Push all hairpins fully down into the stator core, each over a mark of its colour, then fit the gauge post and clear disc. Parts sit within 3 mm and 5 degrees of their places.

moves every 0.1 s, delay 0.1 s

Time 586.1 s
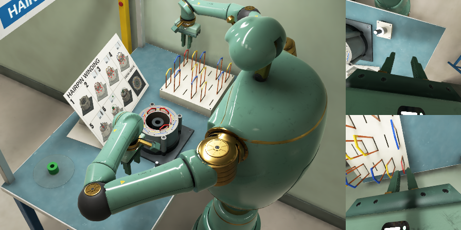C548 R520794616500600500413500549019e577725574 L469781437500600500451500413044e457715366

hold
hold
R500500499
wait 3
R501506499
R502512499
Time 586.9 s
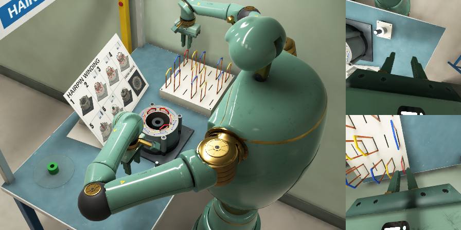C548 R520795616500600500413500549019e577725574 L469781437500600500451500413044e457715366

R501515500
R500514500
R500510499
R500504500
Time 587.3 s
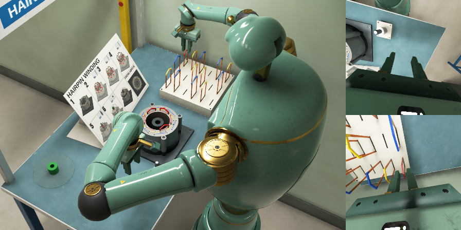C548 R520801616500600500413500549019e576728573 L469781437500600500451500413044e457715366

R501501500
hold
hold
R500499500500500500482
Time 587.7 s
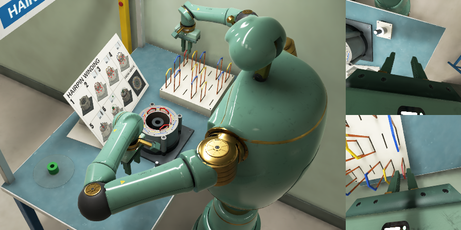C548 R520802616500600500413500549019e575729572 L469781437500600500451500413044e457715366

hold
hold
hold
R501498500
R501488500
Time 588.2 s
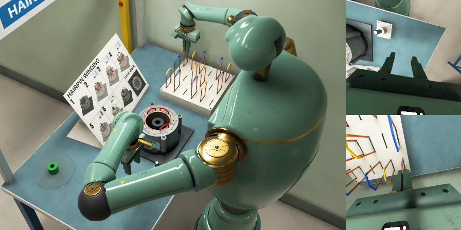C548 R520802616500600500413500549003e575729572 L469781437500600500451500413044e457715366

R500476500
R500462499
R501452499
R501446500500498500500
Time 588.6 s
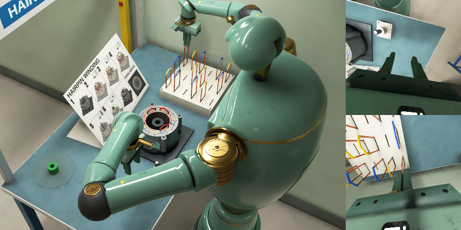C548 R520789616500600500413499549003e578724574 L469781437500600500451500413044e457715366

R500445499500495500500
R498447493499490499500
R496452485499485499500
R491468470500482500500
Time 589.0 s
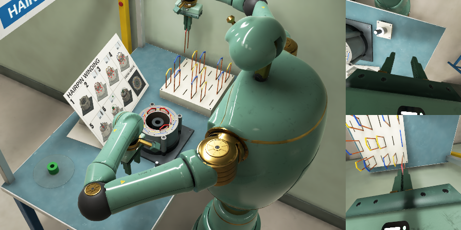C548 R520766614500600500408500539003e581713576 L469781437500600500451500413044e457715366

R487484456500481500500
R485495450499481500500
R484499448499481500500e498505500
R483501447499481499500
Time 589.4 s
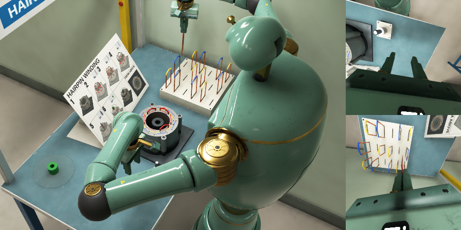C548 R514760596499600501401499511003e584710576 L469781437500600500451500413044e457715366

R484501448499481499500
R484501448499480500500
R484501448500480500500
R484501448500481500500
